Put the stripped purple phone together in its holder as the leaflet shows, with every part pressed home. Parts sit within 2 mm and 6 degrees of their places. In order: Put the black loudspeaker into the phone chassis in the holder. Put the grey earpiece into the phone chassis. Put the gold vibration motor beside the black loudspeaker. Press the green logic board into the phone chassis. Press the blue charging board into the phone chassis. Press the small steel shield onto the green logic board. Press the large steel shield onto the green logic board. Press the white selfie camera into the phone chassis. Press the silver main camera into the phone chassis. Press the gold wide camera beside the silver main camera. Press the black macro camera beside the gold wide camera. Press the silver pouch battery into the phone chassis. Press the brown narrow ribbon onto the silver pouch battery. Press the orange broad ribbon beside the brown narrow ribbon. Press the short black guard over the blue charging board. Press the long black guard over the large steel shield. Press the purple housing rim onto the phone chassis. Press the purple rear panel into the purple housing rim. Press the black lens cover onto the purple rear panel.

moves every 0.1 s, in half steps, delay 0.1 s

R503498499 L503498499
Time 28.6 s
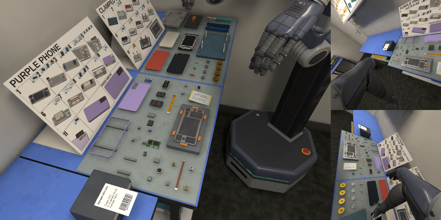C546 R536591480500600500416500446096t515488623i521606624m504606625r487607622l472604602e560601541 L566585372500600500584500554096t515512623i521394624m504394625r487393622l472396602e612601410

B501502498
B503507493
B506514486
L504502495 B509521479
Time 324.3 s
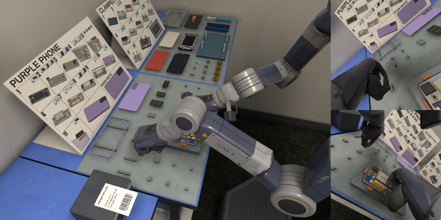C546 R525655380494600502404493528002t517534606i518559607m507544570r490541562l479540557e607633423 L489653354500600500595500469000t518460606i519449607m507456564r490457557l478459552e575635312

Rm500500502
Rm500500503r500499503l500500501
R500498500499492497500t500503499i500498499m500500502r500499501l501500500
R501498498498484495500t500503500i500497500m499500502r500499501l500500501
R500498496498480495500t500501500i500499500
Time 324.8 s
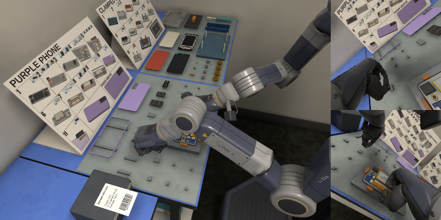C546 R525655380495600502404495526002t517535606i518560607m507543573r491540566l479539559e607633423 L489653354500600500595500469000t518460606i519449607m507456564r490457557l478459552e575635312

R500498494500480496500t500501500i500499500m500500498r499500498l500500498
R501498492500482496500t500502501i500496501m500500501r499500501l501500500
R500498489499484497500m500500501r500500501
R499498487499488497500t500503500i500496500l500500501
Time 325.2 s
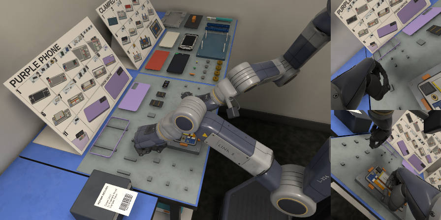C546 R525655378499600500401499512000t517537606i518558607m506543573r490540565l479539559e606632425 L489653354500600500595500469000t518460606i519449607m507456564r490457557l478459552e575635312

R499500485499492497500t500503500i501495500
R500504483t500503500
R501506481t500504500
Rt500501499i500498499
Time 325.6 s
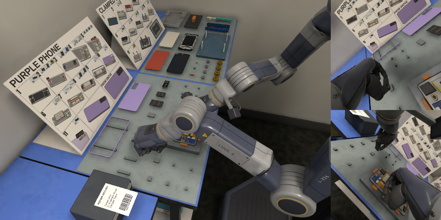C546 R524656375500600500400500505000t517540607i519553609m506543574r490540566l479539560e604632425 L489653354500600500595500469000t518460606i519449607m507456564r490457557l478459552e575635312

Rt501504498i501495497m500500497r500501498l500500498
Rt501504497r500500497l501500497
Rm500500497
Rm500500497r500500497l501501497
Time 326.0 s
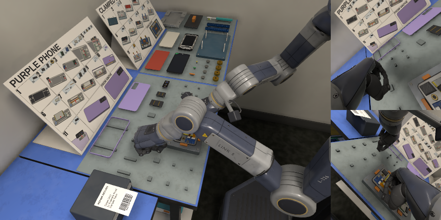C546 R524656374500600499400500505000t518541606i520552608m506543572r490540564l479539558e603632425 L489653354500600500595500469000t518460606i519449607m507456564r490457557l478459552e575635312

Rm500500497r500500497
Rm500500497r500500497l500500498
Rm500500497r500500497l500500498
R503500499m500500497l500500498
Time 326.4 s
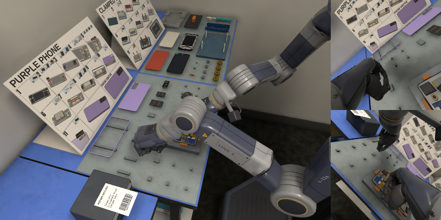C546 R524656374500600499400500505000t518541606i520552608m506543569r491540561l479540555e603632425 L489653354500600500595500469000t518460606i519449607m507456564r490457557l478459552e575635312

Rr499501498l500501498
Rm500501498
R500502500r500501499l500501499
Rr500501499
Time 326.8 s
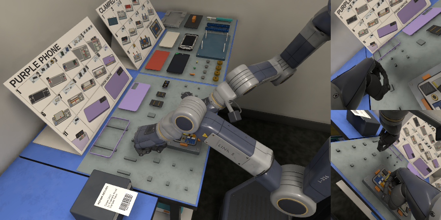C546 R525656373500600499400500505000t518541606i520552608m506544565r490541558l479541553e603632425 L489653354500600500595500469000t518460606i519449607m507456564r490457557l478459552e575635312

Rr500502499
hold
R502500501
hold
